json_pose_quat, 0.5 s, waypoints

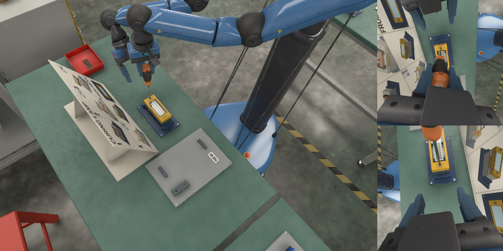R 511 -296 952, 0 57 -82, 100 0 0, 68. L 521 -203 1072, 0 0 -100, -92 38 0, 31. Base. Camera 844 347 1824, -35 -34 -88, -76 65 5
{"right": {"position": [0.511, -0.296, 0.952], "rotation": [0.211, -0.675, -0.674, -0.213], "gripper": 0.068}, "left": {"position": [0.521, -0.203, 1.072], "rotation": [0.002, -0.555, 0.832, 0.000], "gripper": 0.031}, "base": [0.000, 0.000, 0.000]}

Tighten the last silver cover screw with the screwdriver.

{"right": {"position": [0.512, -0.296, 0.952], "rotation": [0.211, -0.676, -0.674, -0.212]}, "left": {"position": [0.520, -0.203, 1.067], "rotation": [0.000, -0.314, 0.949, 0.002], "gripper": 0.000}}
